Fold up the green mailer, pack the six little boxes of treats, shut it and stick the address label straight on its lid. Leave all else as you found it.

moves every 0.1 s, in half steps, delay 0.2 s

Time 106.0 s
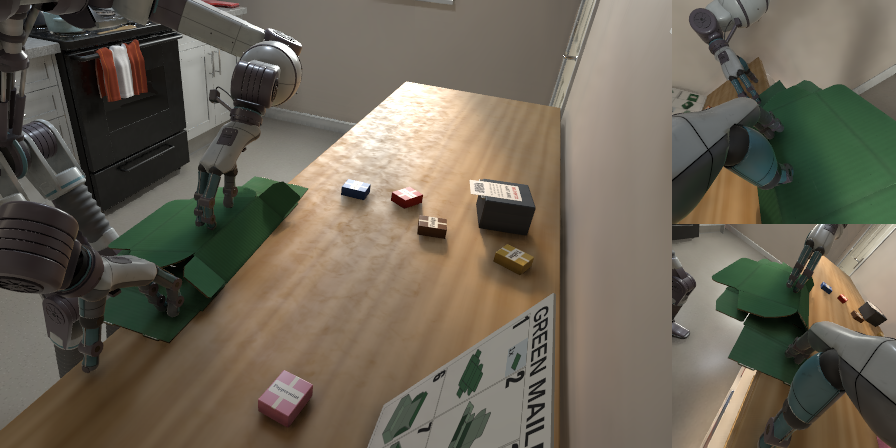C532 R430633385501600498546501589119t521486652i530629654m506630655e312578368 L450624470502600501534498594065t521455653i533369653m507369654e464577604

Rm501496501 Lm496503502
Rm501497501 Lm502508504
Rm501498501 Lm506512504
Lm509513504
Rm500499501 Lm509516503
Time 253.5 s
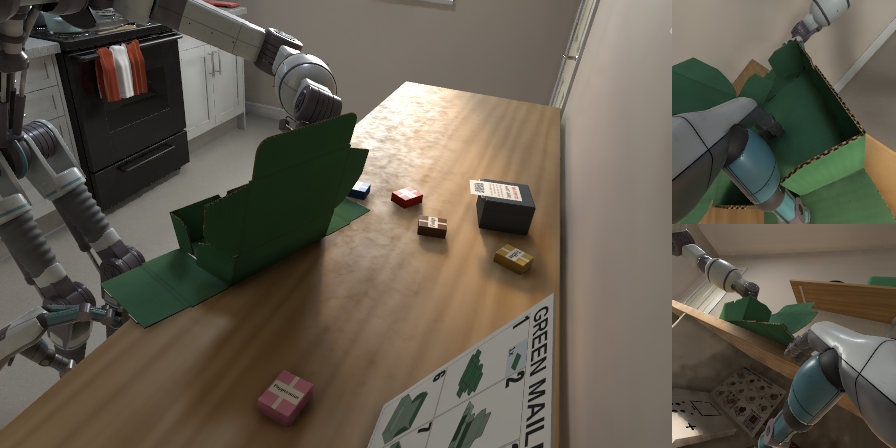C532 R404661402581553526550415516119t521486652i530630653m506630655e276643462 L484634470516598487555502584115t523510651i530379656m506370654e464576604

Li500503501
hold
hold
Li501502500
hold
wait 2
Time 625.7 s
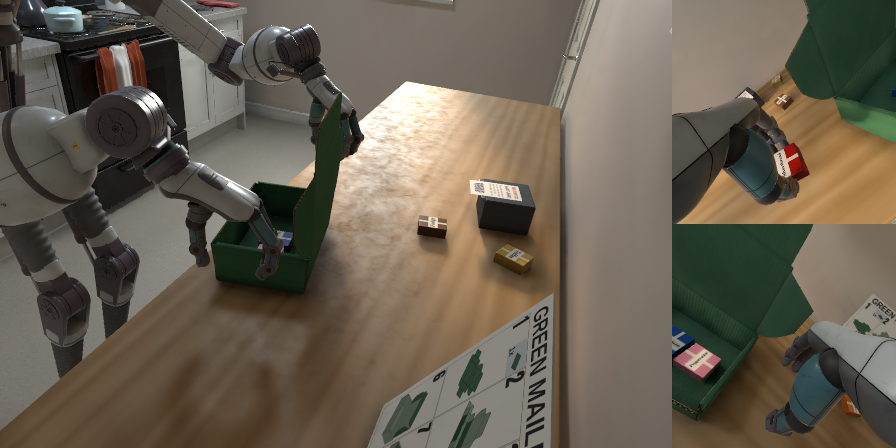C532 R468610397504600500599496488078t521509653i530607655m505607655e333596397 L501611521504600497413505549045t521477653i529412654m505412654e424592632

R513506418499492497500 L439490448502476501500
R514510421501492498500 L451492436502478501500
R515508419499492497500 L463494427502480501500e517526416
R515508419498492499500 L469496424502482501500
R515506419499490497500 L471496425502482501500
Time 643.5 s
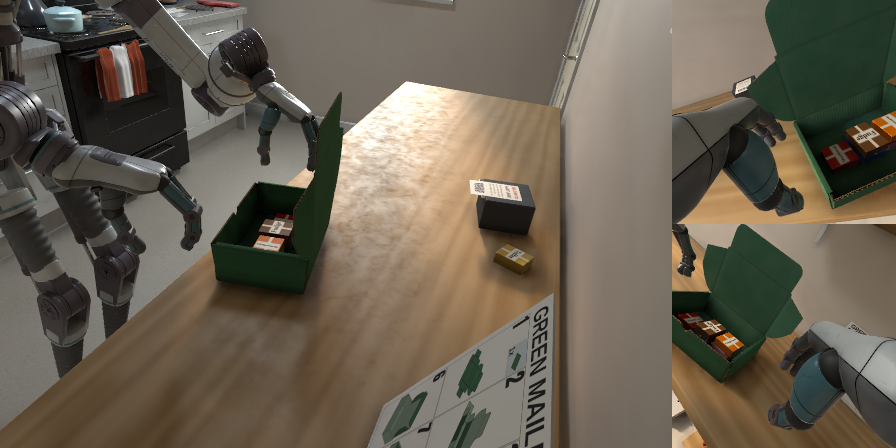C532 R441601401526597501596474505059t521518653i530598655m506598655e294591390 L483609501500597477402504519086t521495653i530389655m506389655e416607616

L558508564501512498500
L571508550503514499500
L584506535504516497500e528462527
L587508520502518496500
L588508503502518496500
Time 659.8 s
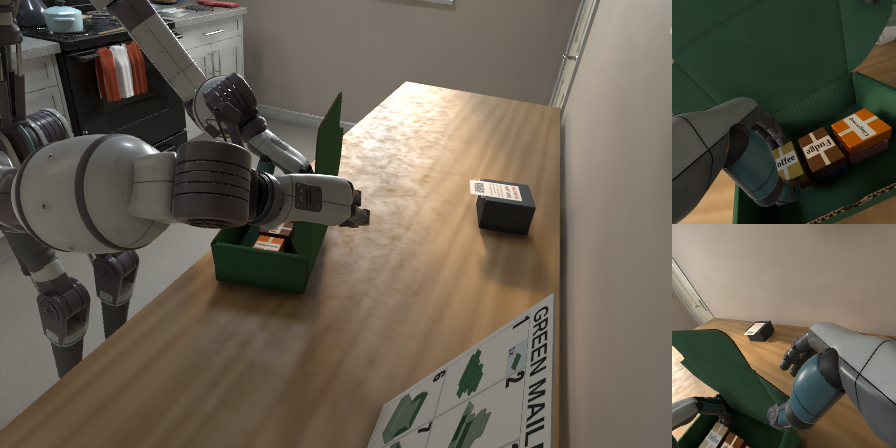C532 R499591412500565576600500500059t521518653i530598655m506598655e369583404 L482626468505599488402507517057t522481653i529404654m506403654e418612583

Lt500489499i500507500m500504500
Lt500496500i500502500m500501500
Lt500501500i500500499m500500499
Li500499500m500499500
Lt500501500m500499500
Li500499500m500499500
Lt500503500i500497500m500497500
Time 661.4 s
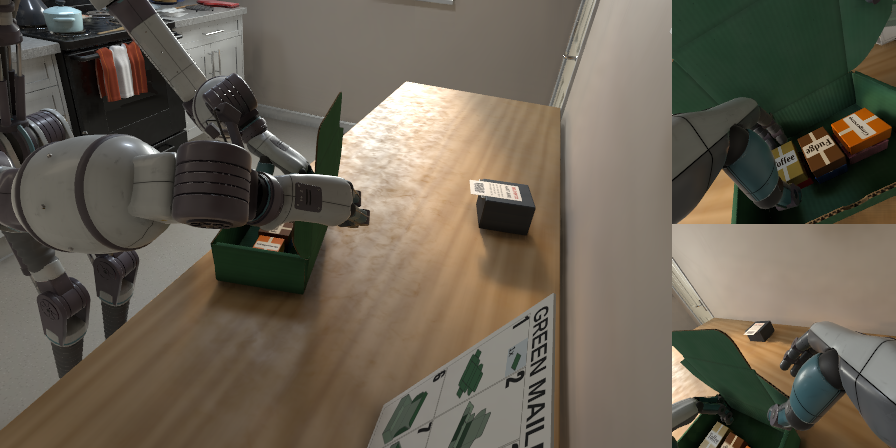C532 R499591412500564576600500500059t521518653i530598655m506598655e369584404 L482626468505599488402507517070t521488653i529397655m505397654e418613583

L499434502
L502438508
L501442519
L498448533500500500500
L494460549494502503500
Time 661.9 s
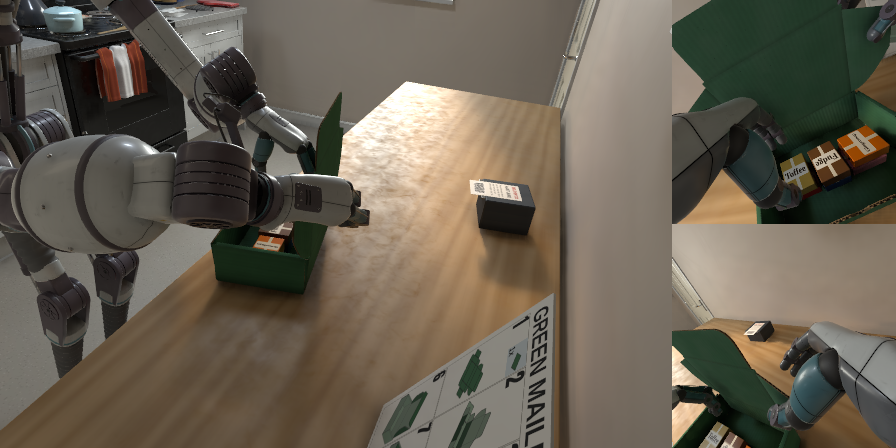C532 R499591412500564576600500500059t521518653i530598655m506598655e369584404 L482609471505599487402507517070t521488653i529397655m505397654e422609582

L491472561485504506500e487504568
L493484567477506508500
L496486569472508510500
L501488564470508513500
L507486561470508513500
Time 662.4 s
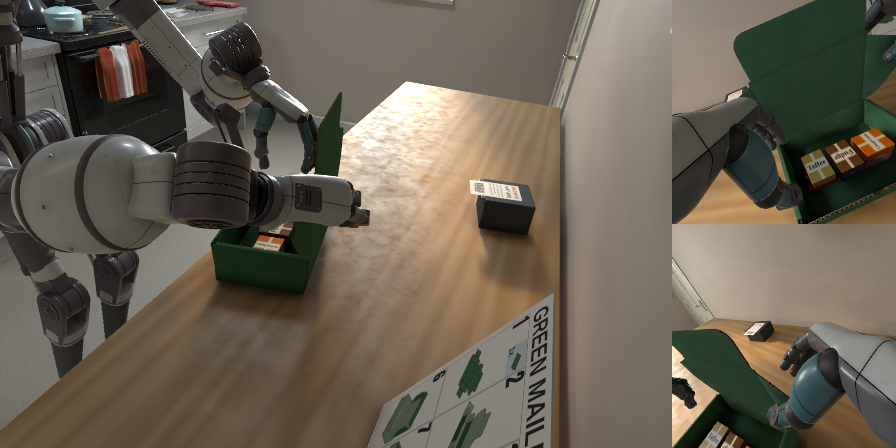C532 R499591413500564576600500500059t521518653i530598655m506598655e369584404 L480603486499596472402505520070t521488653i529397655m505397654e418611599

L518486555469508510500
L526486553469508510500
L529484550471508511500
L535482549470508513500
L540482547468508512500
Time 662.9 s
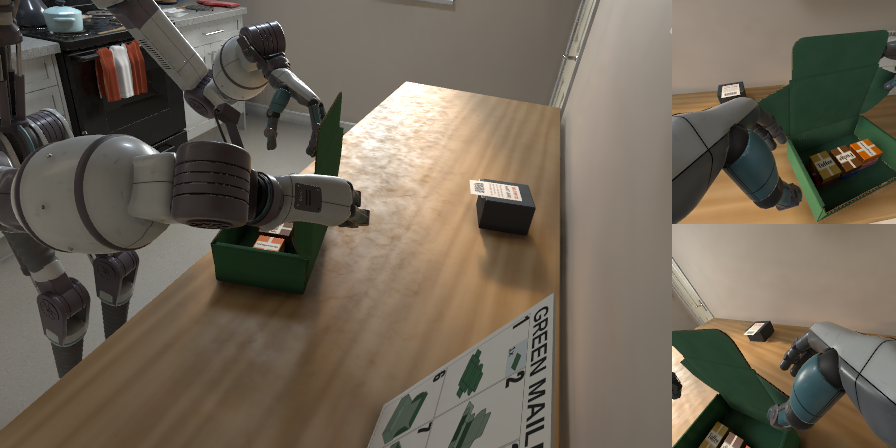C532 R499591412500564576600500500059t521518653i530598655m506598655e369584404 L484598499487584448404502527070t521488653i529397655m505397654e409611617

L548480542469506510500
L552478531472506510500
L558478516476506507500
L561482497485504506500
L559488484494500503500
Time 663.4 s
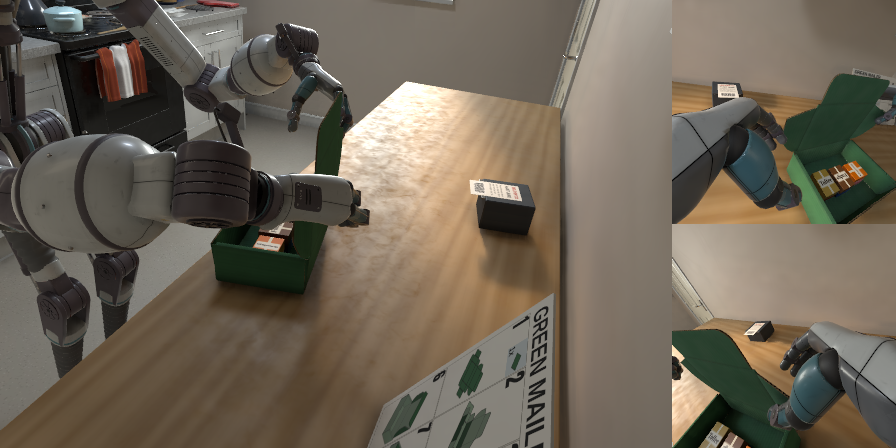C532 R499591413500565576600500500059t521518653i530598655m506598655e369584404 L498591508475565429406501534070t521488653i529397655m505397654e408609623

L540492469
L515498460
L496500457
L489502462
L490502476
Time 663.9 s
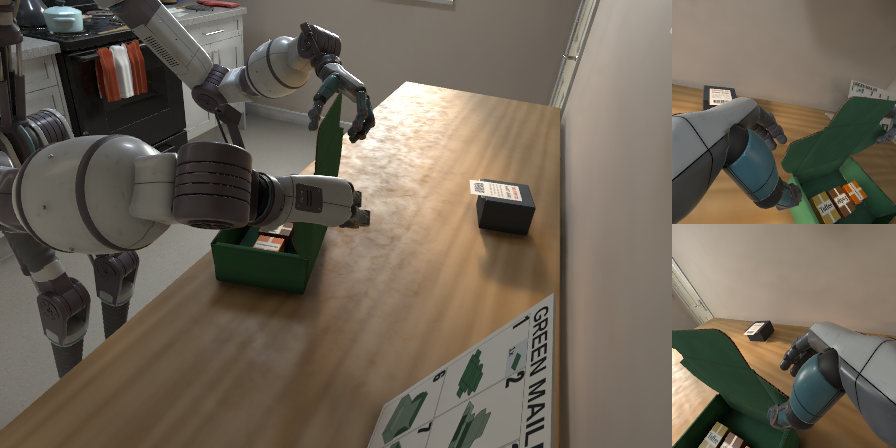C532 R499591412500564576600500500059t521518653i530598655m506598655e369584404 L505590500474564428406500534070t521488653i529397655m505396654e415608614

hold
hold
hold
hold
hold
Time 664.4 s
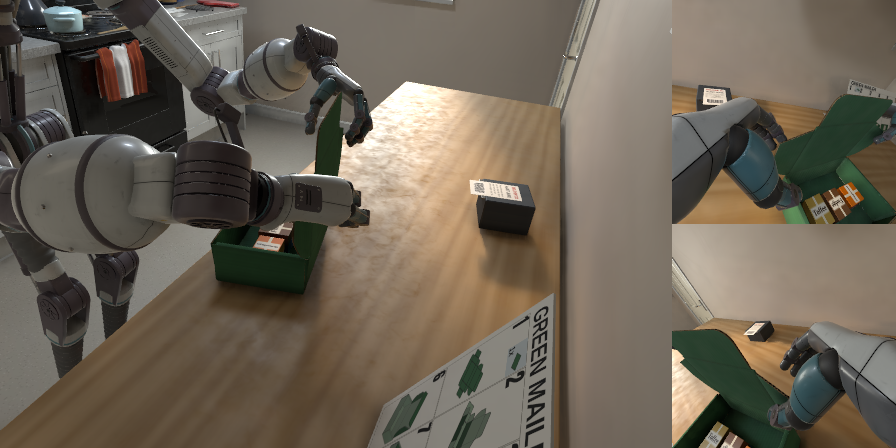C532 R499591413500565576600500500059t521518653i530598655m506598655e369583404 L504590497474564428406500534071t521488653i529397655m505396654e415609613

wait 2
L480500503
L463500505
L461500504
L470498500
L478502495
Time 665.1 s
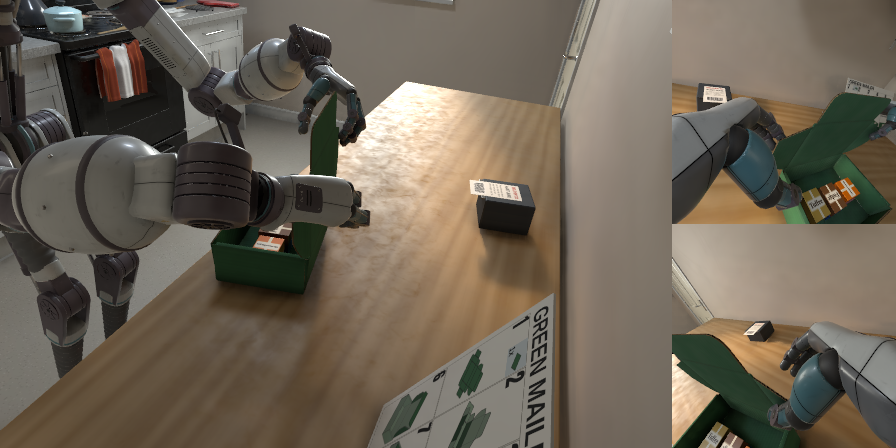C532 R499591413500564576600500500059t521518653i530598655m506598655e369584404 L498590498475564428406501534071t521488653i529396655m505396654e412610615

L482502492i501501500
L482502492
L480500491i501502500
L482500490
L485500490
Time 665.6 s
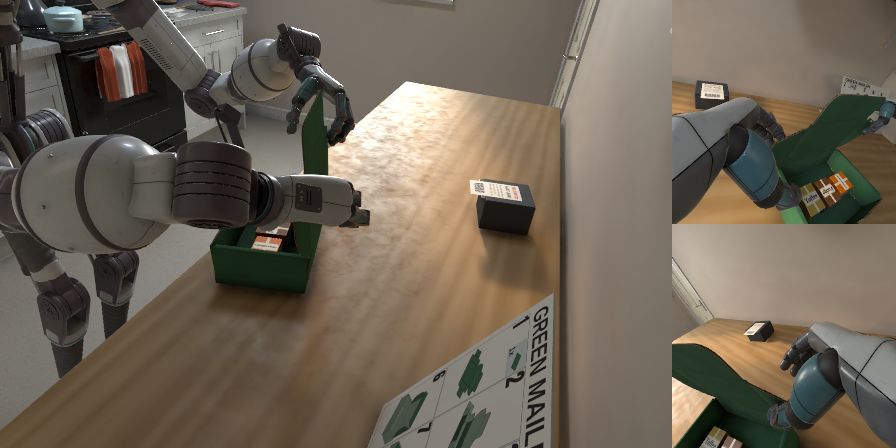C532 R499591412500564576600500500059t521518653i530598655m506598655e369584404 L492590496474564428406500534071t521488653i530397655m505396654e409612615

L486500488i500501500
L487500486
L489500487i499501500
L490500485
L491500484
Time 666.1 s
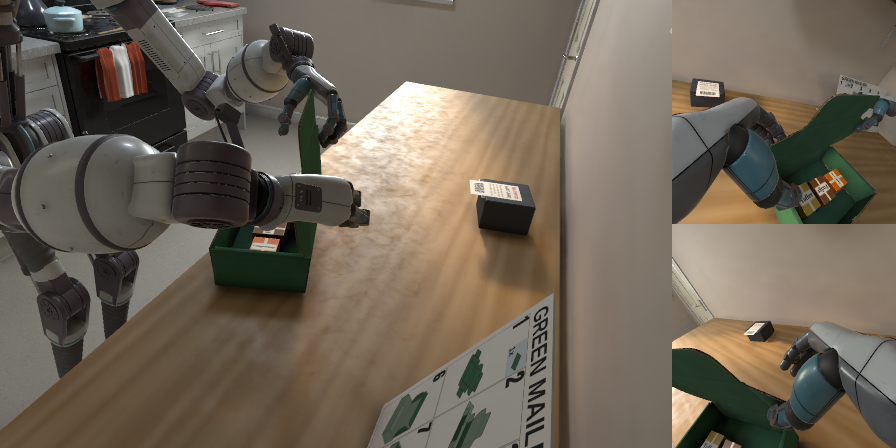C532 R499591412500565576600500500059t521518653i530598655m506598655e369584404 L489590493474564428406500534071t521488653i530397655m505396654e408613614

L493500484
L495500484
L497500485
hold
L499500497
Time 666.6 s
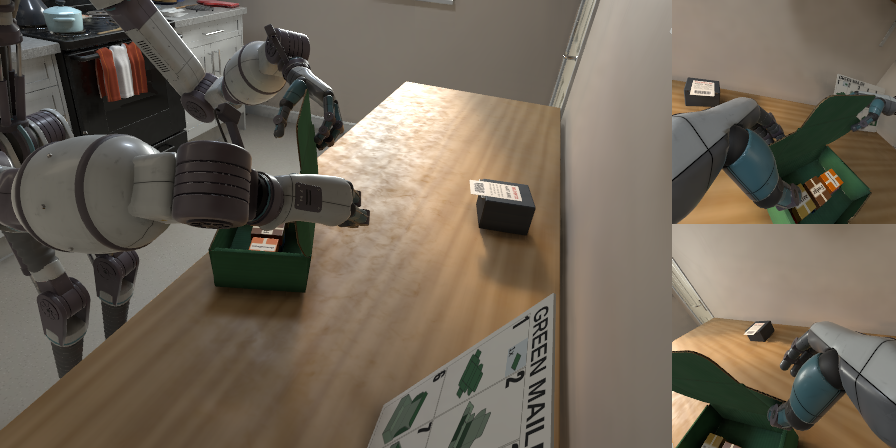C532 R499591413500565576600500500059t521518653i530598655m506598655e369584404 L487590489474564428406500534071t521488653i529397654m505396654e408614611

Rt501500500
Li501501500
R498500499t500502500i500498500m500498500 Lt500498500m500502500
R490500497496504498500t500506500i500495500m500495500 L503500504502490496500t500495500m500505500
R482498495494510494500t500509500i500492500m500492500 L508500507504480493500t500491500i499500500m500508500
R475496495493512492500t500510500i500490500m500490500 L509500509507476492500t500490500i499500500m500510500
R474494497493512492500t500511500i500489500m500489500 L509496509508474490500t500489500m500511500
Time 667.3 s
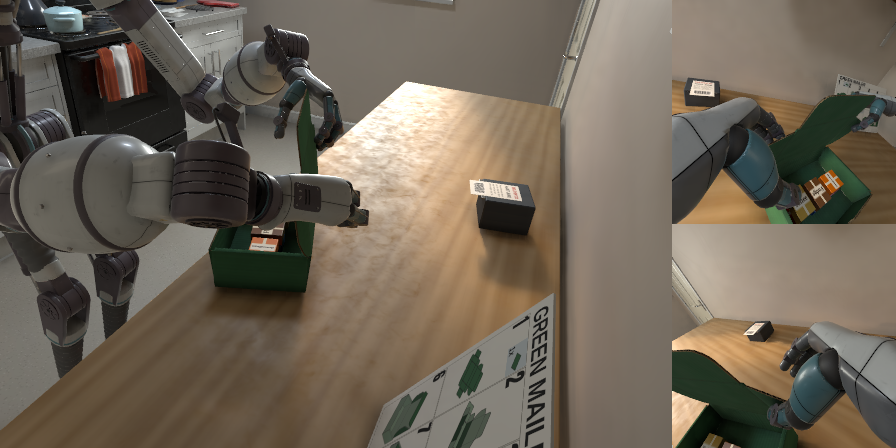C532 R498591412502566575600499498052t521521653i530594655m506594655e365586403 L488590489479565427404501529065t522484653i530397654m505400654e407615610

R477496496492512493500t500509500i500495500m500495500 L510496508508474490500t500490500m501500500
R477498496492512493500t500503500i500495500m500495500 L511500509508474490500t500491500m500496500
R477496496494510494500i500499500m500499500 L511500509508474490500t500495500m500499500
R479498497494510494500t500503499i500496499m500498499 L510500508507476492500t500500499i500504500m500506499
R488498498t500501500i500498500m500499500 L505498503504484493500t500501500i500502500m500501500
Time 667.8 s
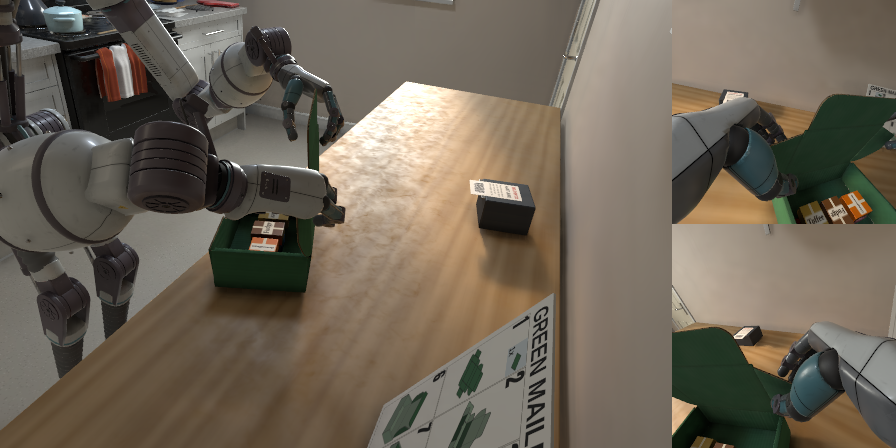C532 R492590411515571569599492487028t522533653i530583655m506582655e353592401 L492590492501570429401508507048t522469653i529397654m506405655e402619605

R496500500499502497500t500503500 Lt500498500i501504500m500502500
Rt500508498i500495499m500497499 Lt500498500i501506500m500504500
Rt500501500i500499500m500499500 Lt500497500i500509500m500509500
Ri500501500 Lt500498500i500510500m500505500
Lt500498500i500511500m500505500
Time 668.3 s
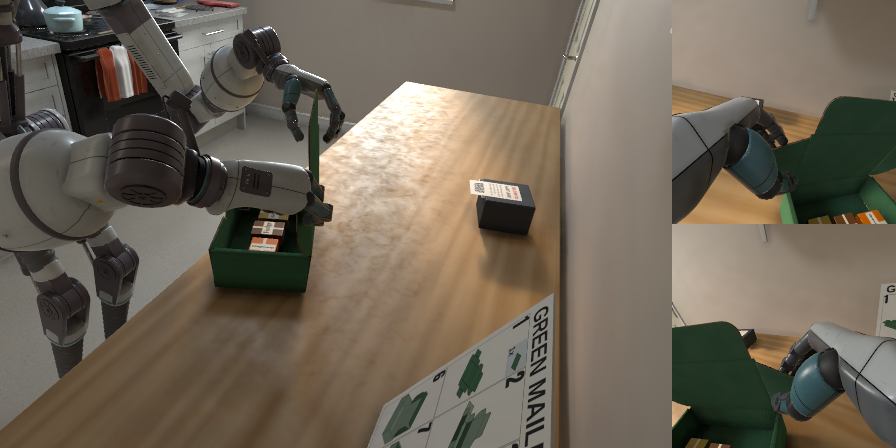C532 R490590410520572567598488483019t522539652i530578654m506580654e349593401 L493590492510572431401512497039t522467653i530404655m506412654e400621603

Lt500498500i500511500m500504500
Lt500497499i500501499m500502499
R500500500 Lt500489498i500503499m500504499
Lt501484496i500506498m500505498
hold
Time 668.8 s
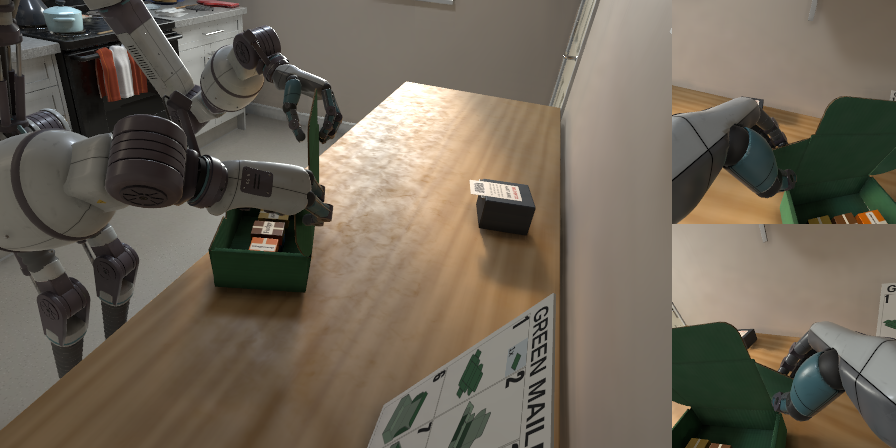C532 R490590410520572567598489483023t522536653i530580654m506580654e349593401 L493590492510572431401512497026t522463653i530416654m506418654e400621603

Lt501491498i500506499m500505499
Rt500502500i500499500m500498500 Lt500499500i500502500
Rt500505500i500496500m500495500 Lt500498500i500502500m500503500
Lt500498499i500502499
Rt500504500i500496500m500495500 Lt500495498i500504499m500505499
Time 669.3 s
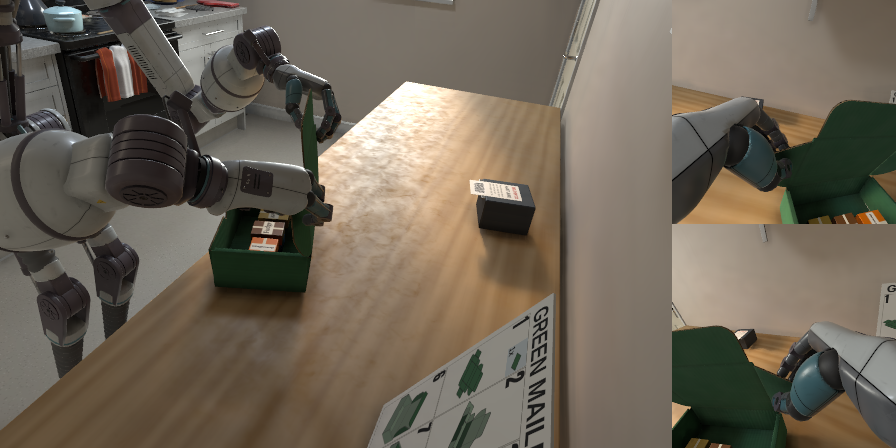C532 R490590410520572567598489484019t522538653i530579654m506578655e349593401 L493590492510572431401512497004t523449650i530424653m506425653e400621603

Rt500504500i500496500m500495500 Lt500496499i500504499
Rt500504500i500496500m500495500
Rt500504500i500496500m500495500 Lt500496499
Rt500504500i500495500m500495500 Lt500495499i500503500
Rt499504500i500495500m500495500 Lm500504500
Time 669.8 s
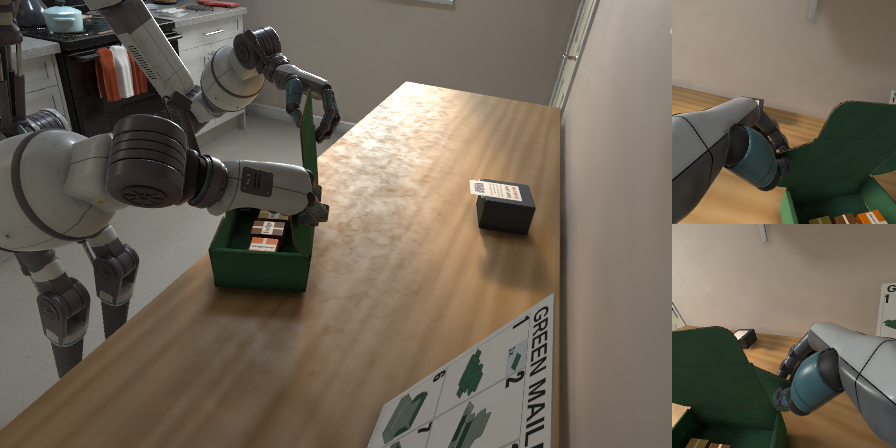C532 R490590410520572567598489483007t522544653i530573654m506571655e349593401 L493590492510572431401512497000t523447649i530426652m506427653e400620603

Rt499504500i500495500m500496500 L500500500i500504499m500504499
Rt500501499i500499499m500499499 Lt501494498i499505499m501505499
Rt501508497i500496498m500498498 Lt501493498
Rt502515494i500492496m500496497
Rt502517494i499489496m500495497 Lt500492497m500506498
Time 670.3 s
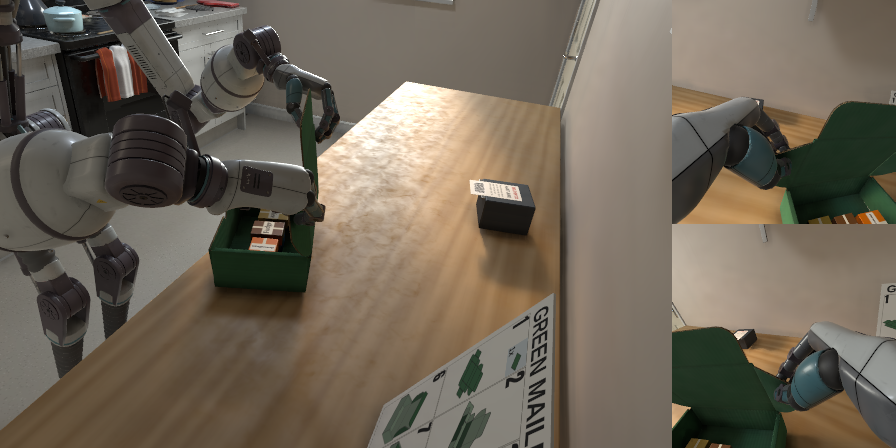C532 R490590410520572567598489484000t522547653i530569654m506566654e349593401 L493590492510572431401512497000t523447650i529427653m506427654e400620603

Li500505498
hold
hold
R503500499499502502500 L508500498501502503500
R506498497501504503500 L519500494501504503500
R511500492501508503500 L537500491501508503500
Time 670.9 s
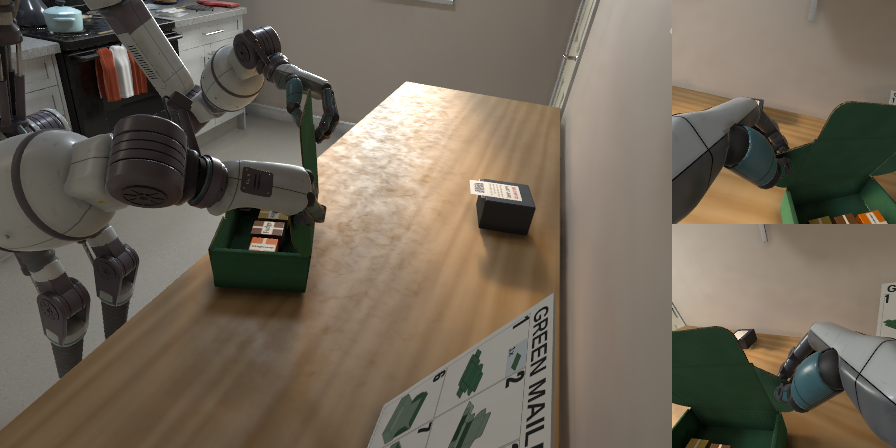C532 R490590410520572567598489483000t522549653i529568654m506566654e349593401 L493590492510572431401512498000t523447650i529428653m506428654e401620603

R515500490500510504500 L550502489500510504500
R519502490500512504500 L561502485499512506500
R522502489500516504500 L565500481501514507500
R522502489501516507500 L568500480502516505500
R522500489501516507500 L566498479500516504500
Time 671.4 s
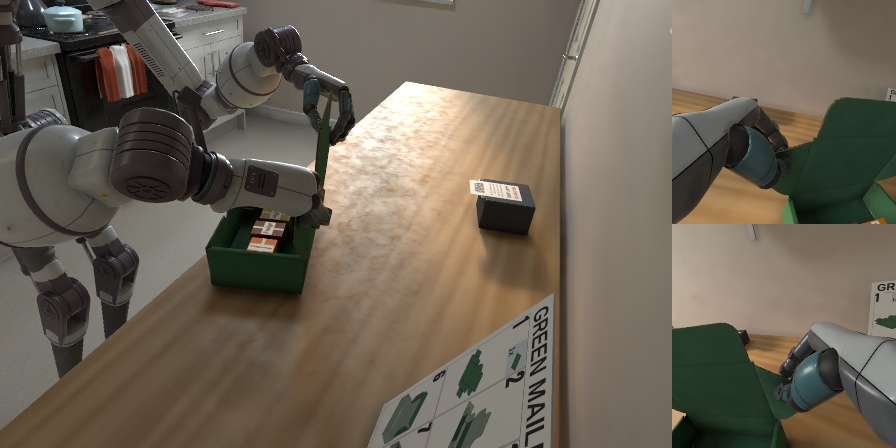C532 R494590408524572565596493473000t522549652i529568654m506566653e351592401 L506590489499572431401507508000t523446650i529427653m506429654e413614601

R520500493500514504500 L560498483500512504500
R517498494501512503500 L552498485500510504500
R511500497501508503500 L538498489501508503500
R507500499499506502500 L524498493500506500500
R503500499 L512498495500502500500
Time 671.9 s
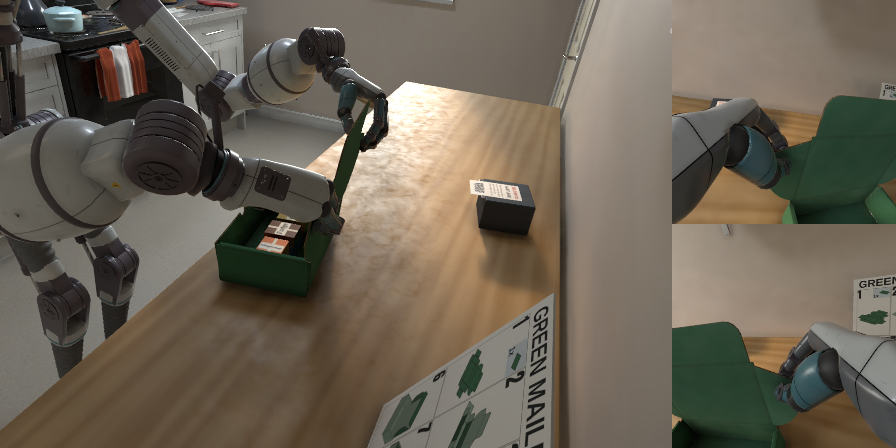C532 R499590405527573563593498462000t522549652i529568654m506566654e354591401 L520590485488573432402502520000t522446650i529427653m506429654e426605596

R500500500500502500500
Rt501515495
hold
R499500502500502500500 L499500502500498500500
R493500505500510500500 L490500501500488500500
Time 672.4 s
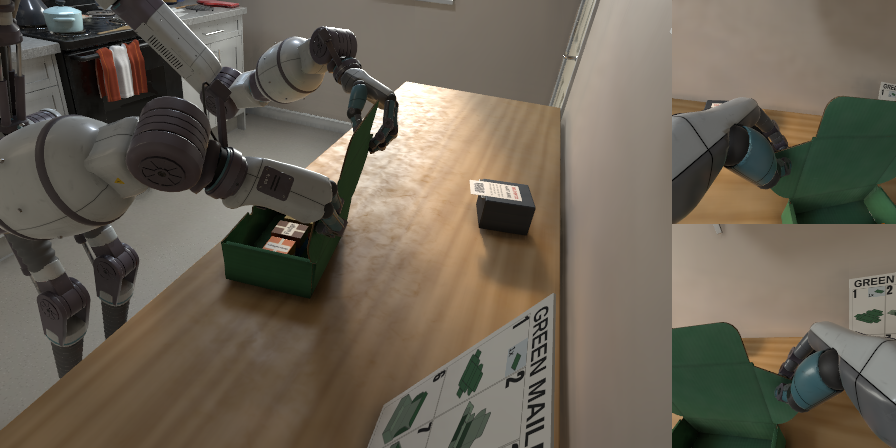C532 R500590405528573562592498460000t522549652i529568654m506566654e354591401 L522590484487573433402502521000t522446650i529427653m506429654e427604595

R484500507500522500500 L481498501500476500500
R480498512500526500500 L476498503500470500500
R480500512500528500500 L475498500500468500500
R484500512500528500500 L477500496500468500500
R485500515501528498500 L478500495500470500500
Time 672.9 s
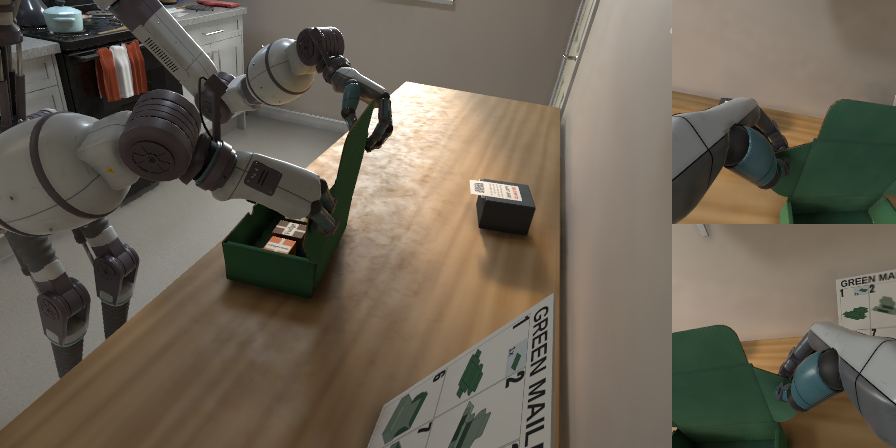C532 R497589407537573557585498447000t522549652i529568654m506567654e348596403 L519589485499573431400502504000t522446650i529427653m506428654e420610593

R486500517501528498500 L478500495499470502500
R486502517502526501500 L476500494499470502500t502492497i500504499e472522464
R486502517502526501500e491524525 L474500493500468500500
R487502520500528500500 L476502489500468500500
R488502521500528500500 L479500488499470502500e488508468
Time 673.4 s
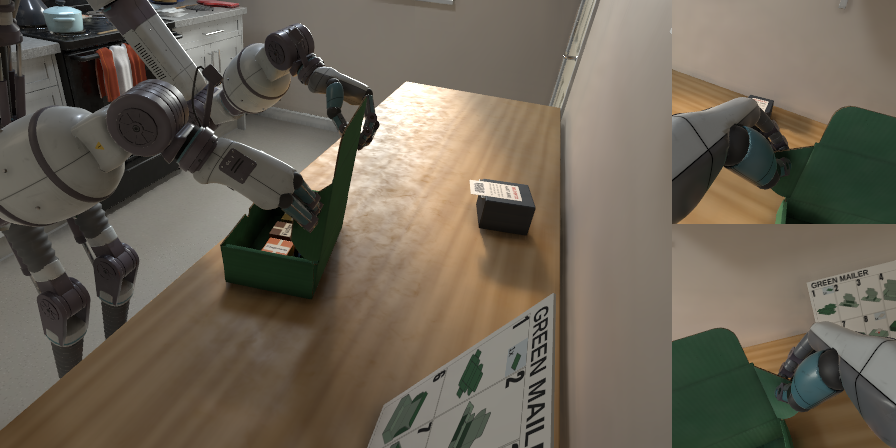C532 R493589409551573546568499427000t522549653i529568654m506566653e343603409 L514589485518572433403502476000t521446650i529428653m506427655e412616584

R491502520500526500500 L478502486501470503500e502498483
R492502523500526500500t500514495i500487495m500497499 L480500487500468500500e501498473
R492502523500528500500 L481502485500468500500t503492498m500509497e503498470
R492504523502528501500 L480504482499470502500e514494475
R495502522502526501500 L480502482499472502500e521486479
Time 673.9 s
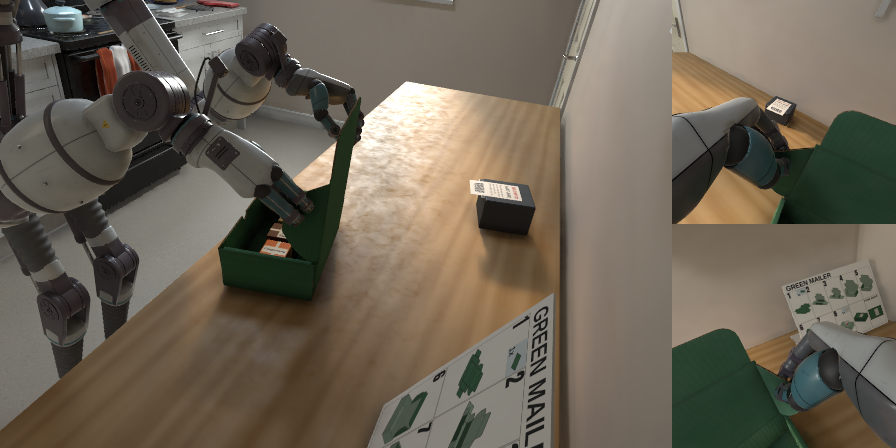C532 R490589413562572532547498412000t522549653i529570655m506565653e344610419 L510589483536571440414501450000t521446650i529428653m506426655e410618577

R496504523499520502500 L485504482501476503500e520486481
R498502524499514502500 L488504484502482501500e517488482
R499504522 L489504483t503491497i500506499e516490493
R500504521 L489506483e517490502
R500504521t498515495i501486495m500499500 L493506484499500502500e518490505
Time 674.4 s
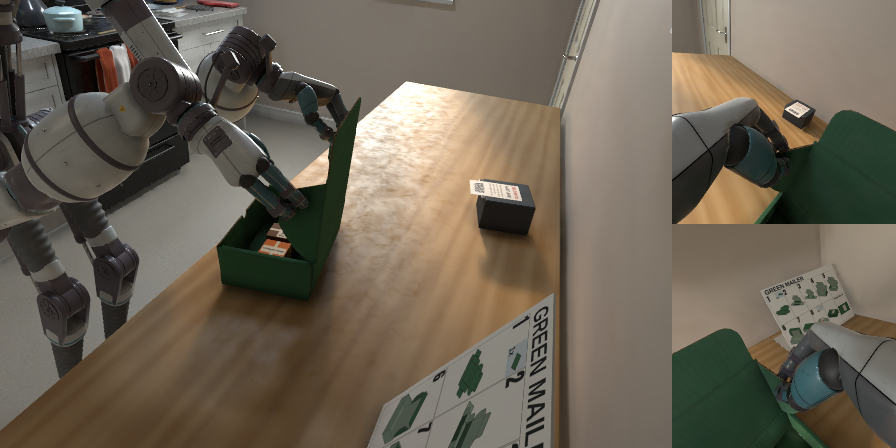C532 R488589417567572519528499404000t523549653i529571655m506565653e347614427 L505589479548571449426502432000t522446651i529427653m505429654e414615574

R503506520 L494506485e516490504
L497506489
Rt496514494 Lt500489496i500510497m501502499
R506504510
hold
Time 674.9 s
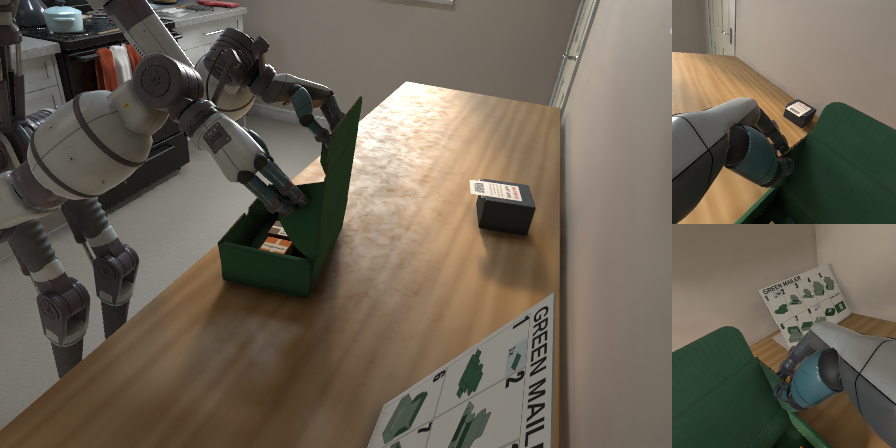C532 R488589419567572518527499404000t524550653i530572655m506565654e347615429 L504589478549571449427501432000t525447651i529425654m506432653e417613575

R503504511500496500500t496512495i499486495 Lt499491496i500508497m500501499
R497506514499496497500t495510496i499487495m501500500 L492508493500502500500t499493497i500507498
R490508518498496495500t495508497i500488496 L482510495500502496500t498495497i501506498m499500500
R486510517498496495500t495507497m500501501 L478512495498502495500t498496498i501506498
R485510519499496493500i500489497 L478512495498502495500i500505498m500499501
R486512517499496493500t495507497 L481514497498502495500t498497499i500506499m501501500
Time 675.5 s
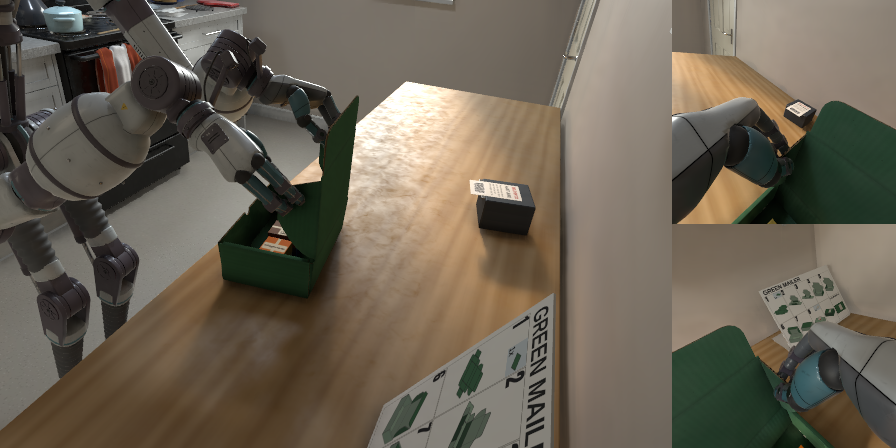C532 R486590420569570517527497404000t523549653i530572655m506566654e344617430 L501590478551570449427503431000t524448651i530423654m506431653e415614576

R485514515499496493500t496506498i500489496m500497498 L482514499499502493500i500506499e487508523
R486516513498496495500 L482516499499502493500
R489516512498496495500m500499499 L484516500498502495500
R494512511i499489497e479504497 L490514497t498496499
hold
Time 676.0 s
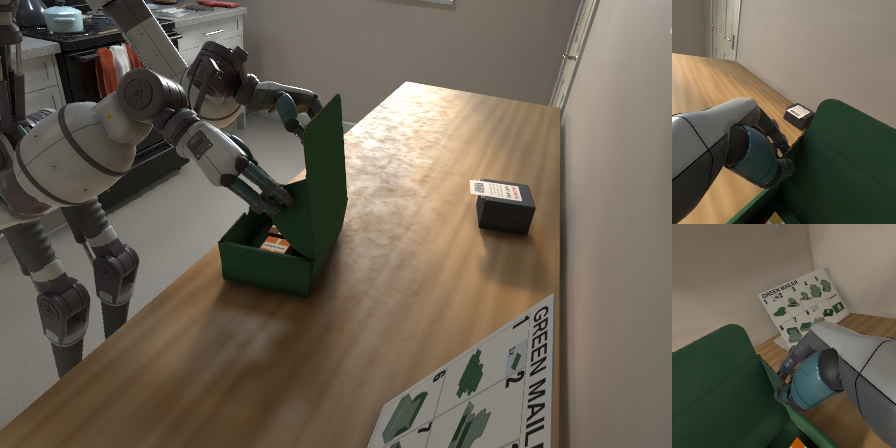C532 R482592422574566517527494404001t522547653i530574655m506565653e335620432 L497592478555565448428507431002t524449652i530422654m506431654e411617581

Lm500499500
Rt498506498m500499500
R503508506500498500500 L499508497500502500500t497497499m500501500
R496512507499498497500 L494512499499502497500i500506499
R491518509498496495500 L487518499498502495500
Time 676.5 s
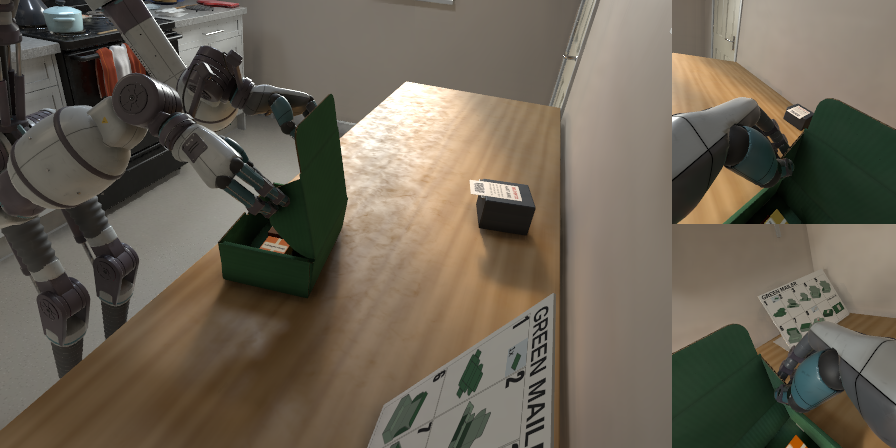C532 R481592423575565516527493404002t521547653i530574656m506565654e334620432 L496592478556564448428507431003t524449652i530422655m506430654e410617581

R487520511497496494500 L482520499498502492500
R485522510498498492500 L482522499498502492500
R488522509498498492500 L484522500499502493500t498496498m499500500
R488522509498496492500 L484524500499502493500
R488524509498496492500 L484524500498502492500e485508524
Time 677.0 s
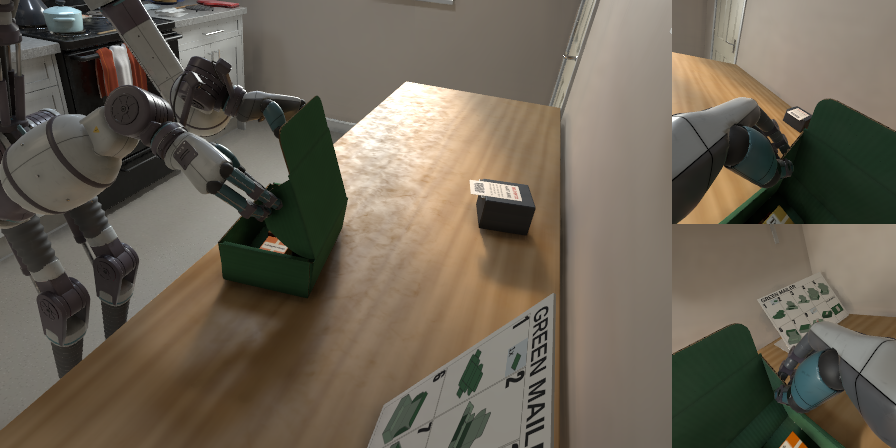C532 R477595423579559515526489404002t521547653i530574656m506565654e325624435 L492595479560559447429511431003t523450652i530422655m506431654e405620586

R487524511498498492500 L485524499498502492500
R490524510498498492500e466508511 L485526499498502492500
R491526511498496492500 L487524499498502492500
R491528509499496493500 L489526499499502493500
R491528509499498493500 L489528499499502493500
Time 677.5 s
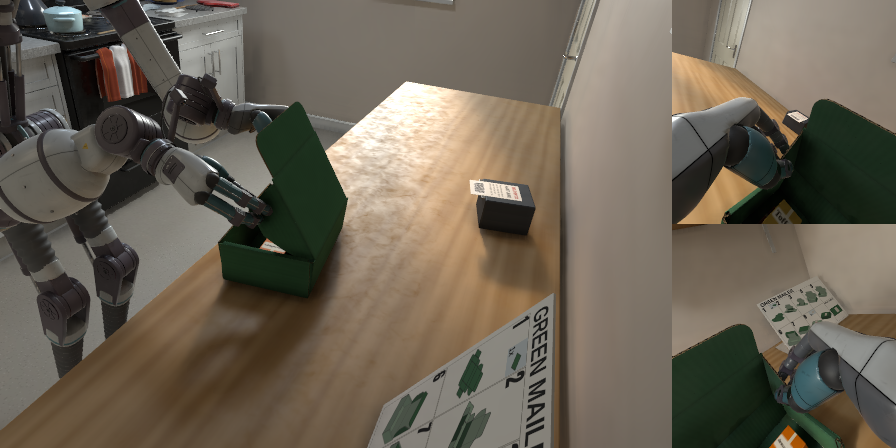C532 R473600424584553514525484405002t520546653i530574656m506565654e315626439 L488600480565552445430515431003t522450652i530422655m505431654e400622592

R493528508498498492500 L489528499498502492500
R493528508497498494500 L489530499498502492500
R493530508497498494500 L490530497498502492500
R496528507498498492500e477504517 L492528498499502493500e493500517
R501520507 L496520498500502496500
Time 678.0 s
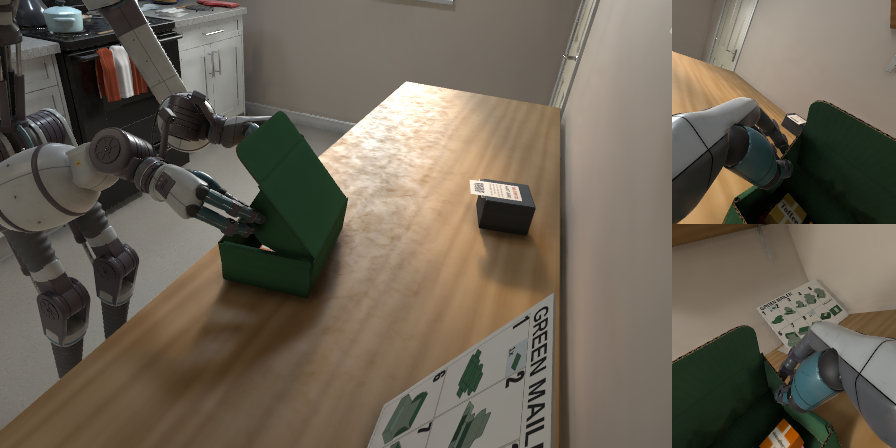C532 R470605425588546513524480405002t520546653i530574656m506565654e308629445 L485605481569546444431519430003t522450652i530422655m505431654e395624596

Rt500507498
hold
L500508496
hold
Rt500505499i500492498 Lt500497499i500505499
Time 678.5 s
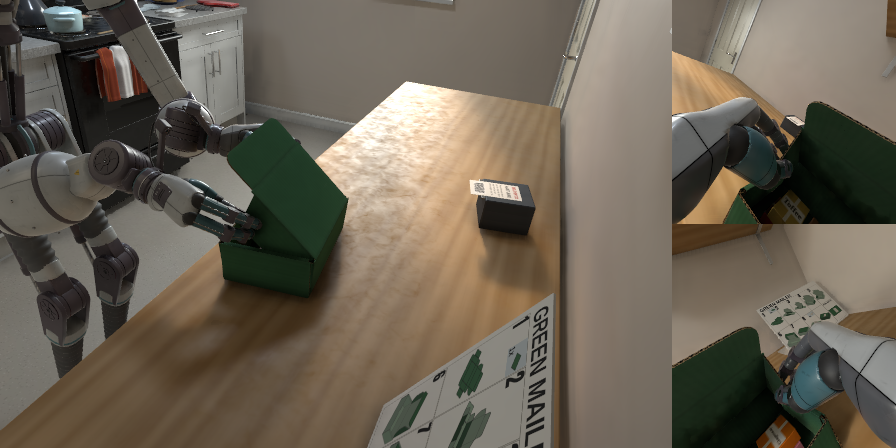C532 R469607426589543512523479405003t520546653i530573656m506565654e306629447 L484607481571543444432521430003t522450652i530421655m505431654e395624597

Rt500502499i500497499 Lt500499500i500502500
Rt500500499i500501500m500501500 Lt500501500i500500499
Rt500499500 Li500499500m500499500
Rm500502500 Lt500501500m500498500
Rt500499500i500500499m500502500 Lt500502500m500498500
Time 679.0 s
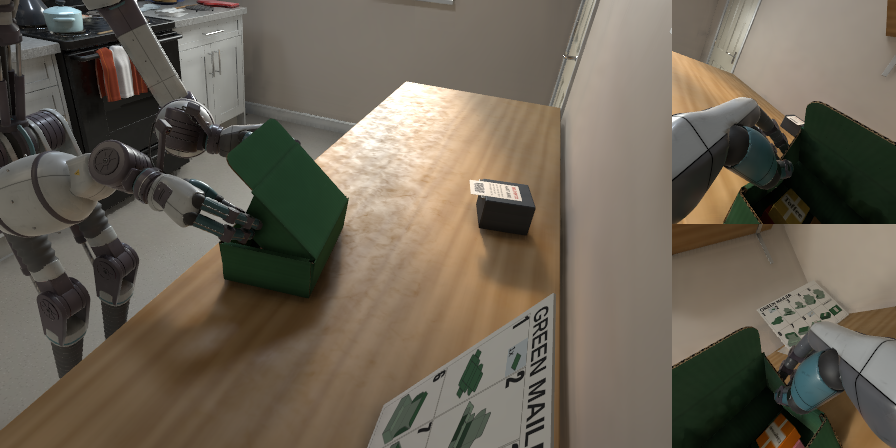C532 R469608426589543513524479405005t521545653i530576656m506565654e306629446 L484608481571543444432521430006t522451652i530419655m505431654e395624597

Rt500497500i500502499m500503500 Lt500503500i500499499m500496500
Rt500494500i500504499m500509500 Lt499509500i500495499m500491500
Rt500491500i500507499m500512501 Lt499513501i500492499m500488500
Rt501490500i500509499m500514501 L501502498t500515501i500489499m500487501
R500502500t501489500i500510499m500512501 Lt500515501i500488499m500488501
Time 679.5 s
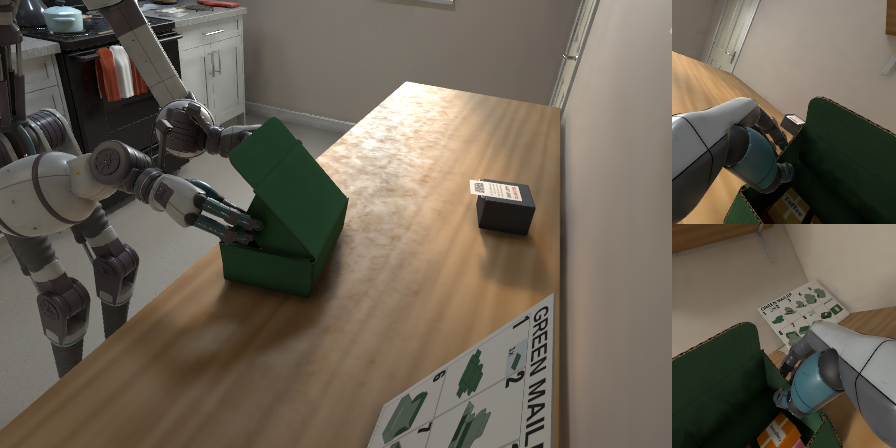C532 R469608426589544513524479405023t520537653i530584655m506577654e306629446 L484608481570543444431521431027t521462652i530411655m505419654e395624597

Rt501489500i500512499m500512500 Lt500514500i499488499m501489500
Rt500490500m500510500 Lt500513500i500492500m501489500
Rt500494500i500502501 Lt500512500i500493501m500489500
Ri500498501 Lt500511500i500493501m500489500
Lt500511500i500491500m500489500
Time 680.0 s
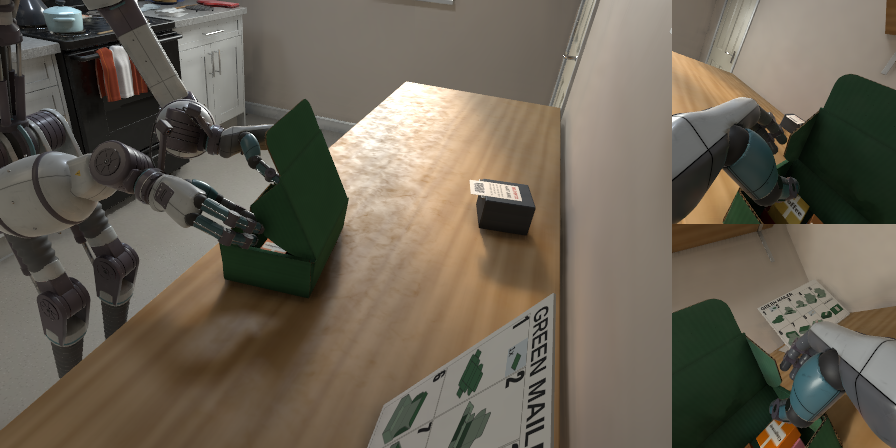C532 R469608426589544513524479405051t521523653i530596654m506592655e306629446 L484608481570543444431521431062t521481653i530396654m506402655e395624597

Ri500498500 Lt500511500i500490500m500489500
Lt500511500i500490500m500490500
Lt500510500i500491500m500490500
Li500495500m500494500
Li500499500
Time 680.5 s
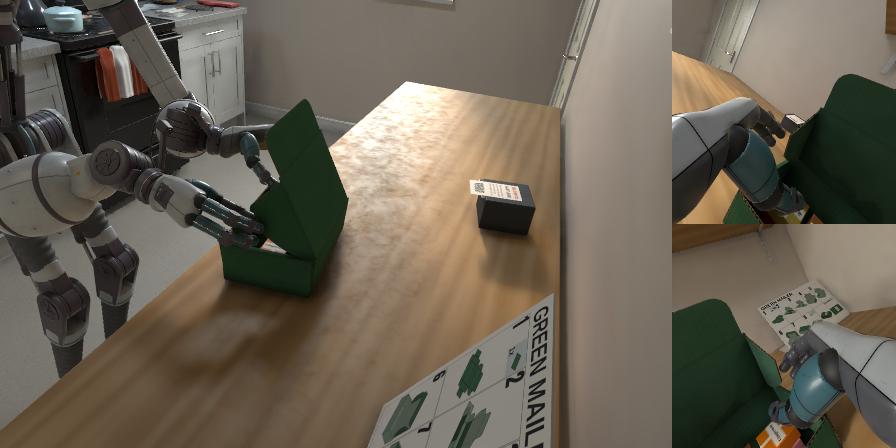C532 R469608426589544513524479405050t521523653i530593655m506593655e306629446 L484608481570543444431521431096t521499653i530380655m506385655e395624597

Li500502500
R497500501 L497500501i500503500
R483496502 L484496507
R467494502 L469492515i500501500
R456492501 L460490526
R455488496498500499500 L463488534e484500537
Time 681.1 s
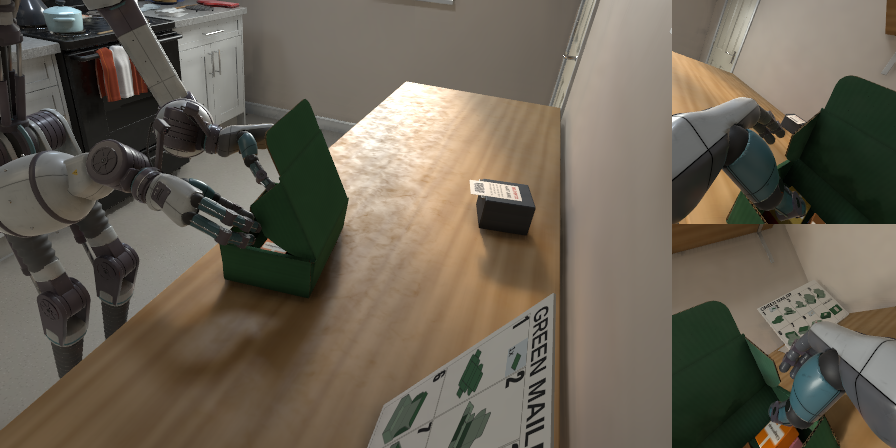C532 R466608426589544513524479405050t521523653i530593655m506593655e302629446 L481607482570544443431521431100t521502653i530382655m506382655e393624599

R467490489486498501500 L483488543
R484490484472498505500 L506490547502502501500
R492490486468498508500e486484463 L525494550505510503500e517474569
R493488487467498507500 L536496552509518505500
R492486489467496507500 L543498542512526507500
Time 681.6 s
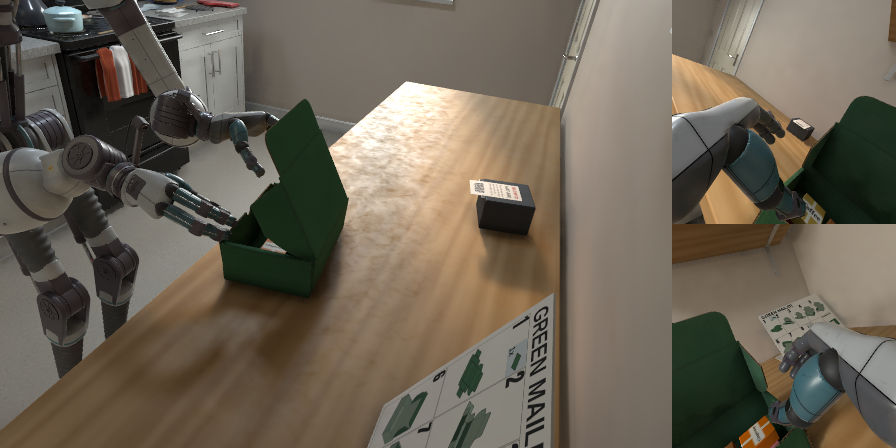C532 R458605423587548507526465410050t521523653i530593655m506593655e295626441 L478605494568545442429522433100t521502653i530382655m506382655e392622612

R492488489467496507500 L548502529515528510500e557440579
R492484489468498505500 L551502515515530510500
R494486490468498505500 L551502507516530509500
R497486494467496507500e494484465 L548504504516530509500
R498482495467496507500 L546502500515530510500
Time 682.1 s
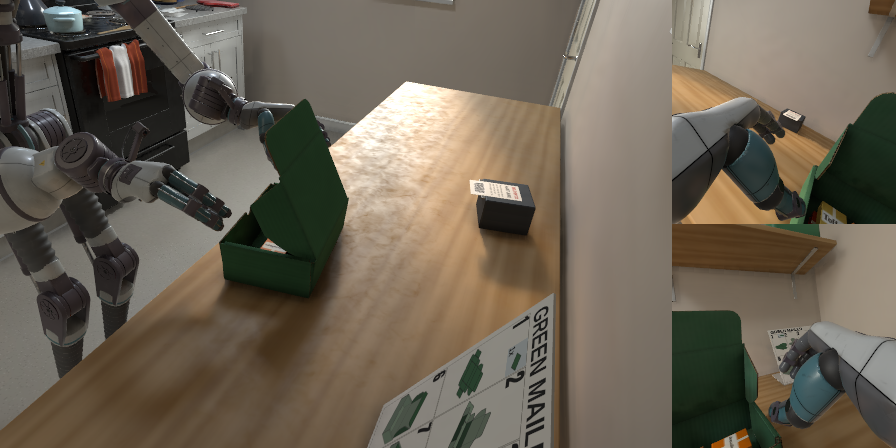C532 R456601420584554491532438428050t521523653i530593655m506593655e292623433 L491606500546559434412523459100t521502653i530382655m506382655e405607631

R500482496468498505500e500484466 L545502497515530510500
R502480496468498505500 L545500497516530509500
R501482498467496507500 L546502496516530509500e563426523
R501482498468496508500 L546502491515530510500
R501482498469498506500 L545502488515530510500
